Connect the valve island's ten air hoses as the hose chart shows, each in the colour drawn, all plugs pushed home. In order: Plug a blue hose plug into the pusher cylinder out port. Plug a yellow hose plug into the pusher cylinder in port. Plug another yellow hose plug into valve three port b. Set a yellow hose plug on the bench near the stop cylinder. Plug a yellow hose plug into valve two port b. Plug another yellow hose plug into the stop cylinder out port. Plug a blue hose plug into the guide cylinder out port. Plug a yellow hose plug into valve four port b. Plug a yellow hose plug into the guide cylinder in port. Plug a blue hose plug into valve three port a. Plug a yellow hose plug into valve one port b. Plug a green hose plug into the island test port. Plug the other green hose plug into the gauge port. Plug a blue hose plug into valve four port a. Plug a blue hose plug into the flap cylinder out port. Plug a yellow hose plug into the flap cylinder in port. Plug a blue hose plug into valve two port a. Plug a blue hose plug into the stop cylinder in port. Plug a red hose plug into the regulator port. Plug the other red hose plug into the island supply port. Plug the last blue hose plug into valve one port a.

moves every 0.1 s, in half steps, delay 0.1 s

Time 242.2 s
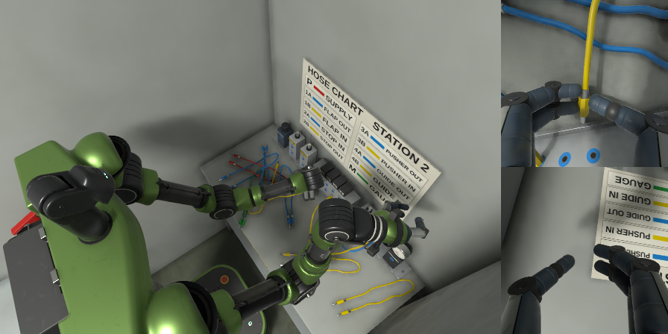C558 R575693327568557545435521573024t500479645i512520647m488520647e505748302 L525817408503600492484509598007t500513628i512489631m488488630e442758373

L505480495470480490500
L511484491472478487500
L515486488474474487500
L522488481478472489500
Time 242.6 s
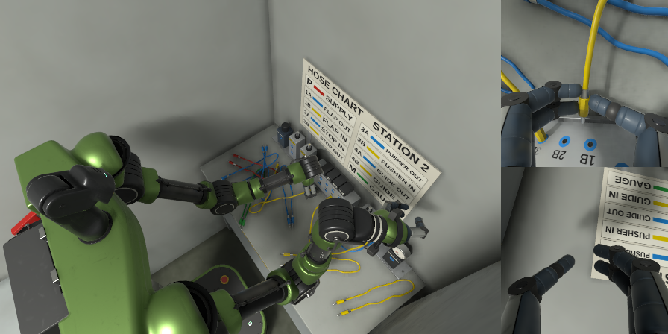C558 R574693327568557545435521573024t500479645i512520647m488520647e505748302 L527814406512596475473528592007t500513628i512489631m488488631e443757376

L529488476482470488500
L533492472487472490500
L529496474489476491500
L522498479493482495500
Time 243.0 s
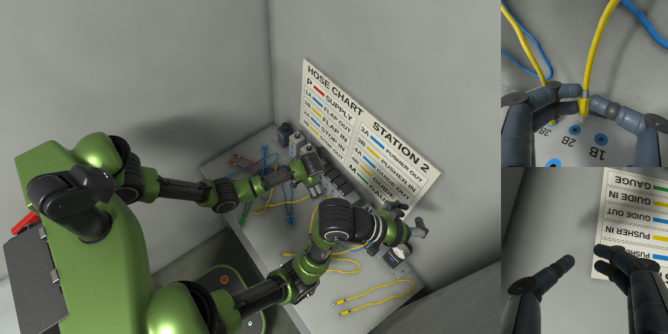C558 R574693327569557545435521573024t500479645i512520647m488520647e505748302 L533812402523592468459539582007t500513628i512489631m488488631e444755378

L517496488496486497500
L509498493
hold
hold
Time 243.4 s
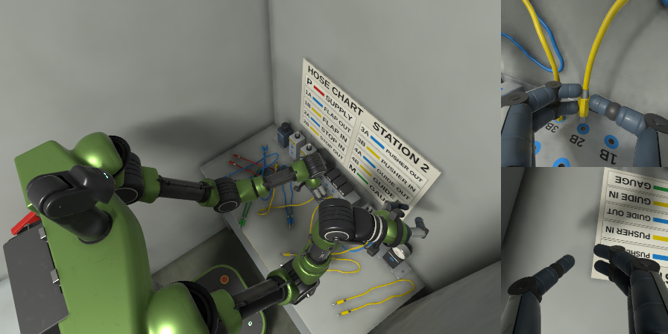C558 R574693327569557545435521573024t500479645i512520647m488520647e505748302 L536812399527590467454542578007t500513628i512489631m488488631e446754377

hold
hold
hold
hold
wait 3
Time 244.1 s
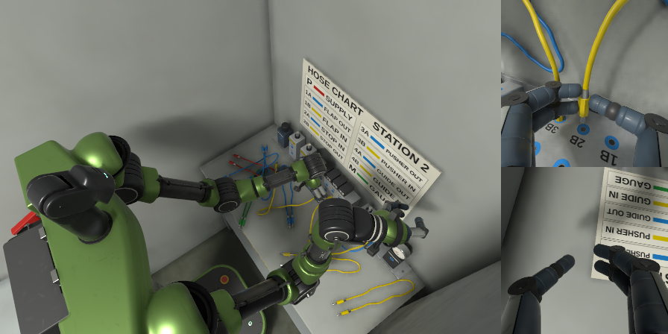C558 R574693327568557545435521573024t500479645i512520647m488520647e505748302 L536812399527590467454542578007t500513628i512489631m488488631e446754377

hold
hold
hold
hold
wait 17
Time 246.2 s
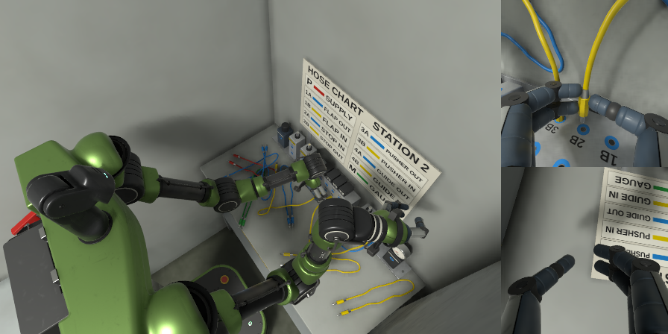C558 R574693327568557545435521573024t500479645i512520647m488520647e505748302 L536812399527590467454542578007t500513628i512489631m488488631e446754377

hold
hold
hold
hold
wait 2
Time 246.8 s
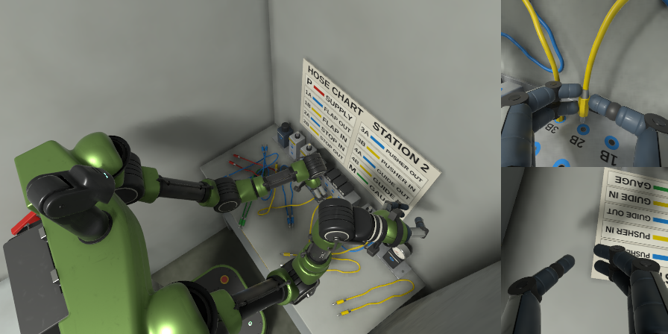C558 R574693327568557545435521573024t500479645i512520647m488520647e505748302 L536812399527590467454542578007t500513628i512489631m488488631e446754377

hold
hold
hold
hold
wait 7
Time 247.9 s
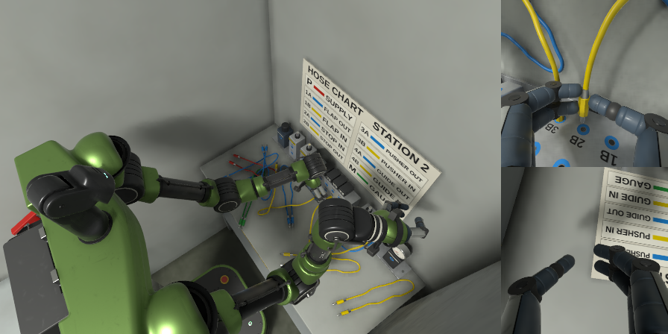C558 R574693327568557545435521573024t500479645i512520647m488520647e505748302 L536812399527590467454542578007t500513628i512489631m488488631e446754377

hold
hold
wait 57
L498496502502496498500
L501496506503494496500
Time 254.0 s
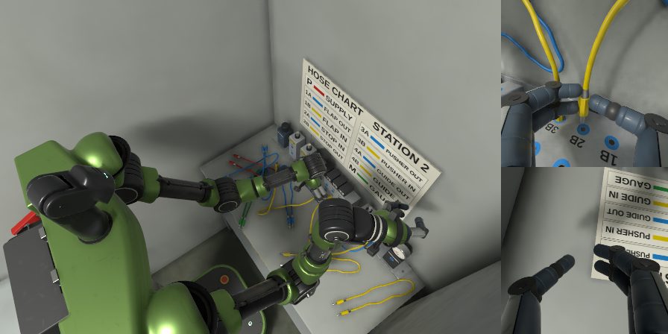C558 R574693327568557545435521573024t500479645i512520647m488520647e505748302 L536812399528590467454542578007t500513628i512489631m488488631e446754377

L503496508
L505498507
L505498505
L505500505
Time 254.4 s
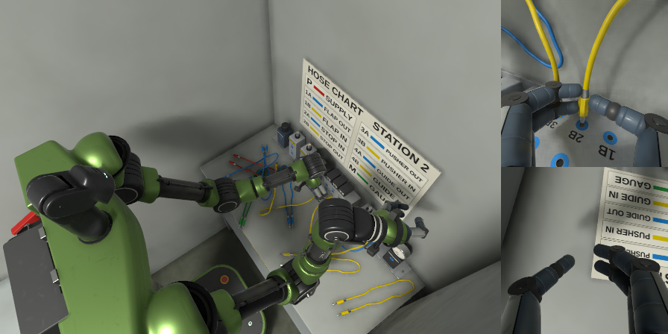C558 R574693327569557545435521573024t500479645i512520647m488520647e505748302 L537812401530590469452542577007t500513628i512489631m488488631e446754378

L504498503
hold
L502496502
L502498502
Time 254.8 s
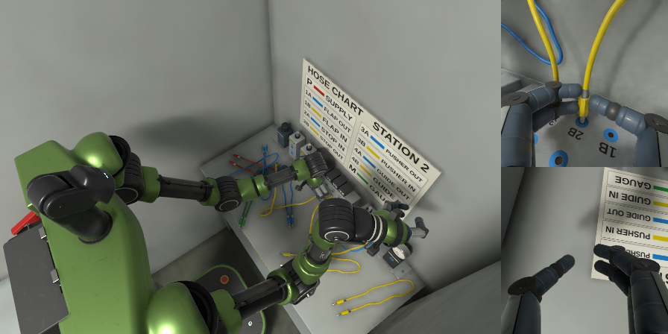C558 R575693327568557545435521573024t500479645i512520647m488520647e505748302 L538812401530590469452542577007t500513628i512489631m488488631e447753378

hold
L498498502
hold
hold
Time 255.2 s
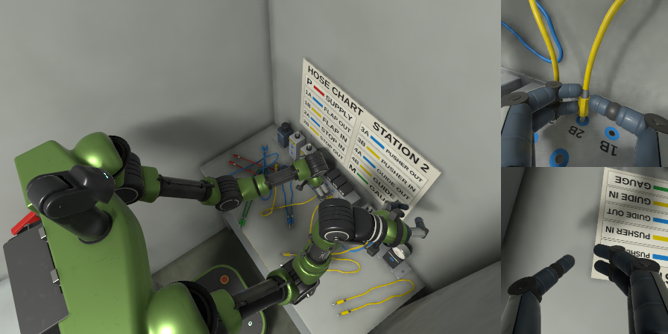C558 R574693327569557545435521573024t500479645i512520647m488520647e505748302 L539812402530590469453542577007t500513628i512489631m488488631e448752378

hold
hold
L498498498
hold
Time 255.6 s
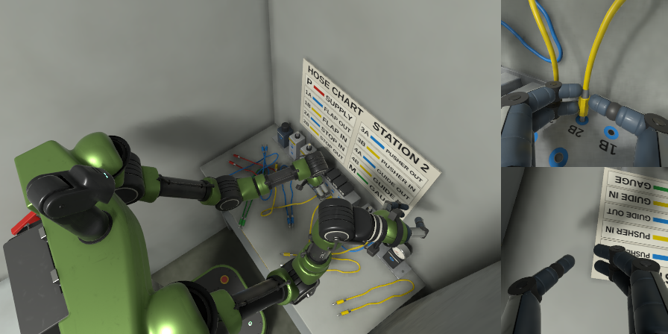C558 R574693327569557545435521573024t500479645i512520647m488520647e505748302 L539812402530590469453542577007t500513628i512489630m488488631e448752378

hold
hold
hold
hold
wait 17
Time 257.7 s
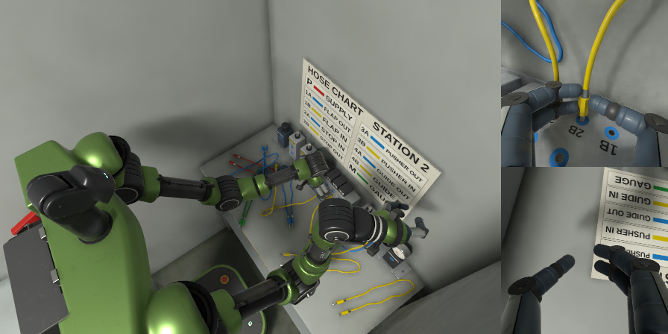C558 R574693327568557545435521573024t500479645i512520647m488520647e505748302 L539812402530590469452542577007t500513628i512489630m488488631e448752378

hold
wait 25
L498498500500498500500t500493497i500506497m500507497
L498498500500496500500t500488493i500510494m500511494
L500498502t500486491i500511493m500512493
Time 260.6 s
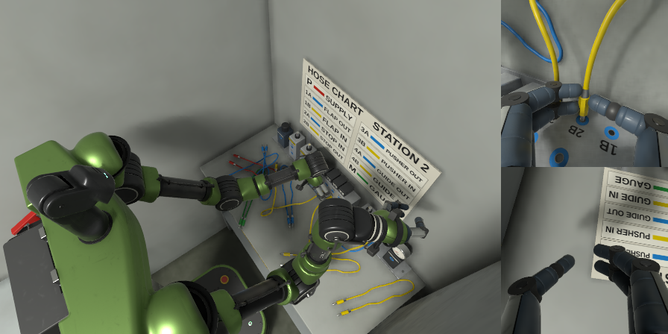C558 R574693327569557545435521573024t500479645i512520647m488520647e505748302 L539812402530590469452542577007t500512628i512490630m488488631e448752378

L502498504i500512493m500513493
L505498505
L505498505
L507498505
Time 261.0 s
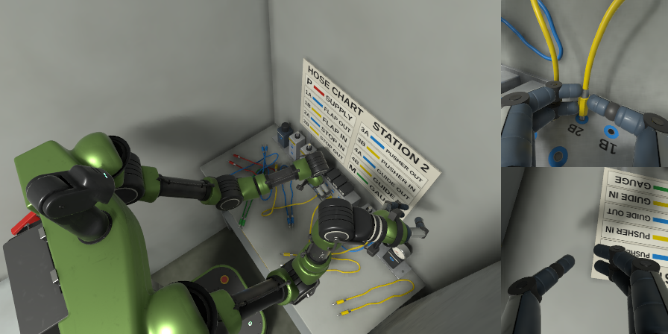C558 R574693327569557545435521573024t500479645i512520647m488520647e505748302 L539812402530590470451542577005t500511627i512490630m488488630e448751379

L507498507
L507498507
L507498507
L507496507
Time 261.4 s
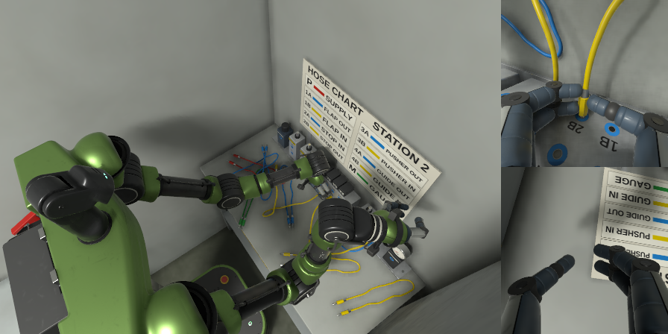C558 R574693327569557545435521573024t500479645i512520647m488520647e505748302 L540812403530590470451542577005t500511627i512490630m488488630e450750379

L507496507
L509498507
L509498507
hold
